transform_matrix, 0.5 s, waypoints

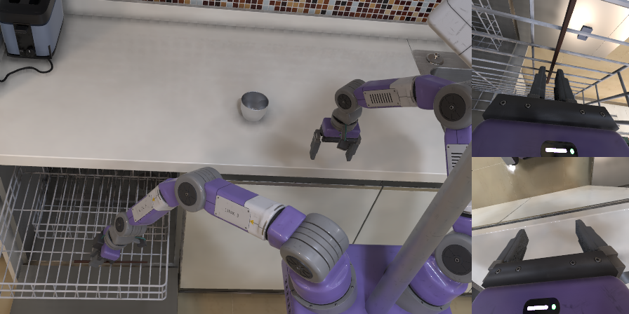R 428 35 945, 0 0 -100, 0 100 0, 94. L 288 697 579, 0 50 -87, -100 -1 0, 21. Camera -570 483 2052, 66 -12 -75, -4 -99 12
right matrix: -1.000 0.000 0.000 0.428 0.000 1.000 0.000 0.035 0.000 0.000 -1.000 0.945; gripper: 0.094
left matrix: 0.011 -1.000 -0.003 0.288 -0.867 -0.011 0.498 0.697 -0.498 -0.003 -0.867 0.579; gripper: 0.021

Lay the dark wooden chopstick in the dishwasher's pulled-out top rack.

right matrix: -1.000 -0.001 0.000 0.428 -0.001 1.000 0.000 0.035 0.000 0.000 -1.000 0.946
left matrix: 0.011 -1.000 -0.003 0.288 -0.868 -0.011 0.497 0.697 -0.497 -0.002 -0.868 0.614; gripper: 0.089
